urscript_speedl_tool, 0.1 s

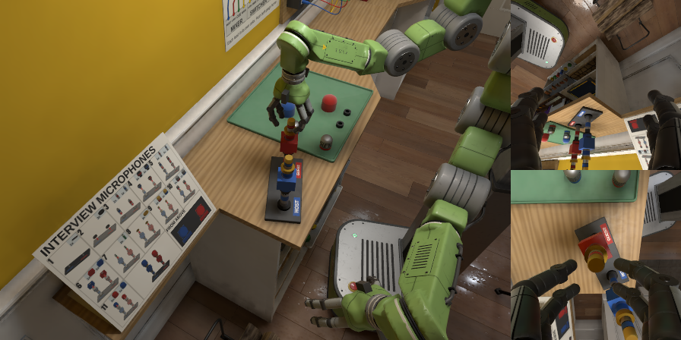R 100 705 789, 0 100 0, 88 0 -48, 46, tips 18 -31 146, 18 31 147, -18 31 147, -18 -30 147. L 192 767 295, -18 87 47, -94 0 -35, 126, tips 18 74 147, 18 -74 147, -18 -74 147, -18 74 147. Base. Camera 946, 0 76 65, 100 0 0

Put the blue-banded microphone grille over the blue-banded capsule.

speedl(in_tool([0.001, -0.001, -0.085, 0.00, 0.00, 0.00]), a=5) # right
rq_move(163) # right
set_thumb([0.000, 0.000, 0.000]) # right
set_index([0.000, 0.000, 0.000]) # right
set_middle([0.000, 0.000, 0.000]) # right
set_ring([0.000, 0.000, 0.000]) # right
speedl(in_tool([0.000, 0.000, 0.000, 0.00, 0.00, 0.00]), a=5) # left
rq_move(0) # left
set_thumb([0.000, 0.000, 0.000]) # left
set_index([0.000, 0.000, 0.000]) # left
set_middle([0.000, 0.000, 0.000]) # left
set_ring([0.000, 0.000, 0.000]) # left
set_base([0.000, 0.000, 0.00])
